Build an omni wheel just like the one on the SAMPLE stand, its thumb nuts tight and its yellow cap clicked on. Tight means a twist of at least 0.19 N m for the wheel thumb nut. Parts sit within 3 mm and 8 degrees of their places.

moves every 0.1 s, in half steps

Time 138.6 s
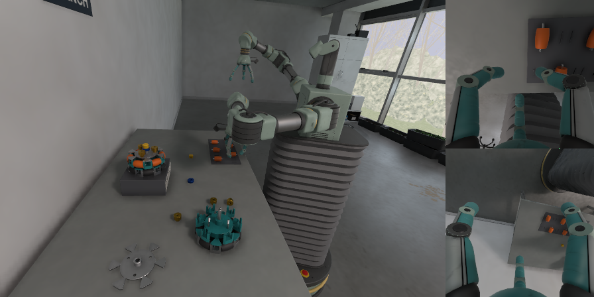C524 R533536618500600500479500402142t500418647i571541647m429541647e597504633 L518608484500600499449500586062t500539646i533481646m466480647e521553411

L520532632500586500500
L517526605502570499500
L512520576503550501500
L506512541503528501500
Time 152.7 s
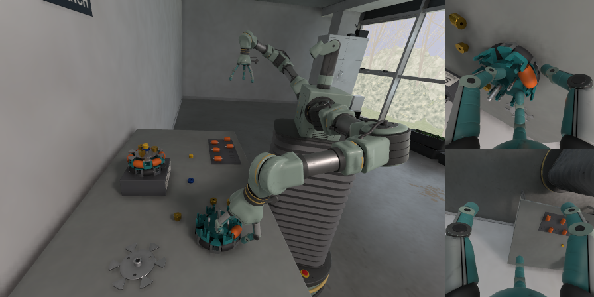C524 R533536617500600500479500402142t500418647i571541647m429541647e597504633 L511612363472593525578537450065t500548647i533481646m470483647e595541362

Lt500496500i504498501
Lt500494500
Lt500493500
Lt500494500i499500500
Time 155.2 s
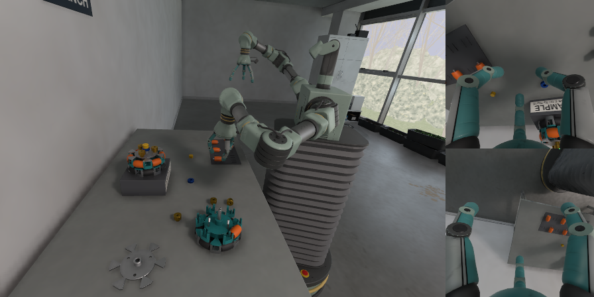C524 R533536617500600500479500402142t500418647i571541647m429541647e597504633 L502598458491599512525514404062t500539647i534480647m467481647e536561391

L488530656489528496500
L488532656489522496500
L488534656491516495500
L489536654491510495500
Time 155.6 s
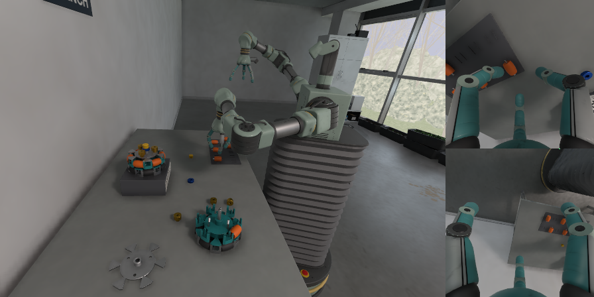C524 R533536618500600500479500402142t500418647i571541647m429541647e597504633 L500604486495600506511507401062t500539647i534480647m467481647e520563416

L488536652491504495500
L490536647492498497500
L489534636494496496500
L491526608496498497500e489498616
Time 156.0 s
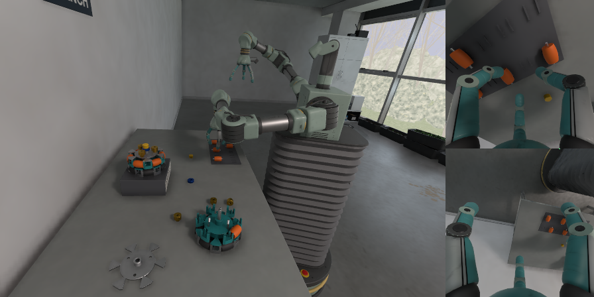C524 R533537618500600500479500402142t500418647i571541647m429541647e597504633 L497611511499600500511501401062t500539647i534480647m467481647e513564443

L495518578498500496500e495494587
L497508541
hold
hold
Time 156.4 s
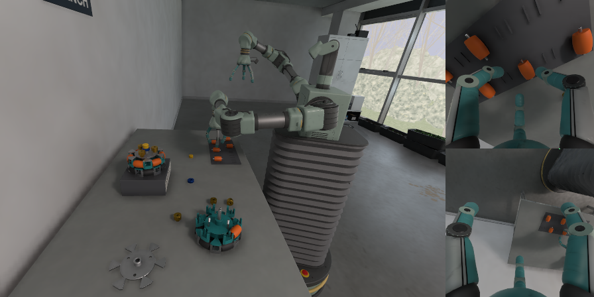C524 R533537618500600500479500402142t500418647i571541647m429541647e597504633 L497613522500600499511499401062t500539647i534480647m467481647e512563454

hold
hold
L502498499
hold
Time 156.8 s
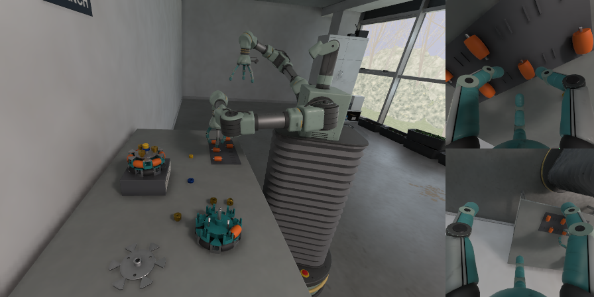C524 R533536618500600500479500402142t500418647i571541647m429541647e597504633 L497613522500600500511500401062t500539647i534480647m467481647e512564454

L501498497
L502500495
hold
hold
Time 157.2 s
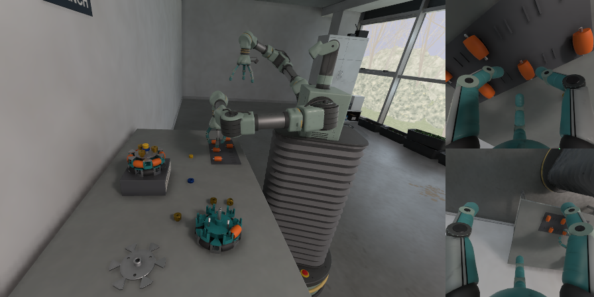C524 R533536618500600500479500402142t500418647i571541647m429541647e597504633 L497614522500600500511500401062t500539647i534480647m467481647e512564454

hold
hold
L501512497
L503526496
L503538496
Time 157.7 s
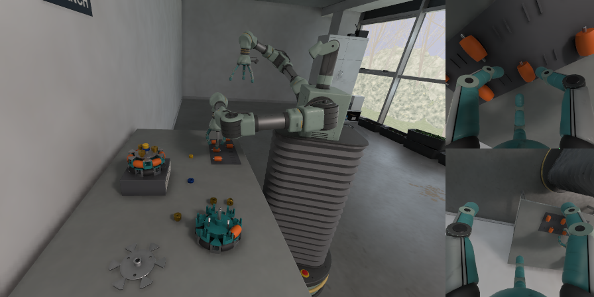C524 R533536618500600500479500402142t500418647i571541647m429541647e597504633 L497617521500600500511500401062t500539647i534480647m467481647e513565454

L503536496
L501524497
hold
hold
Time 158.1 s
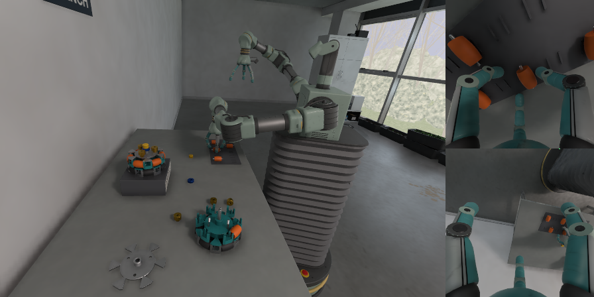C524 R533536618500600500479500402142t500418647i571541647m429541647e597504633 L496621521500600500511500401062t500539647i534480647m467481647e513569453

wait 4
L503496496
hold
hold
hold
Lt500496500i496502500m504503500
Lt500495500i495503500m505503500
Lt500495500
